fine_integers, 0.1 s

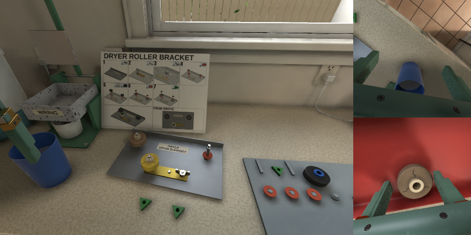R 57 -871 930, -1 -17 -99, -24 -96 17, 72. L 416 201 1125, 0 0 -100, 0 100 0, 110. Base. Head -18 36. Camera 173 -27 1331, 77 -25 -59, -31 -95 0
5716,-87106,92955,29472,-3621,200,7162,41640,20110,112532,15,-31415,3,11000,0,0,0,-3154,6295

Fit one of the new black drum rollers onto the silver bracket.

5748,-86968,93558,29470,-3631,209,7162,41648,20116,112530,16,-31418,7,11000,0,1,0,-3154,6299
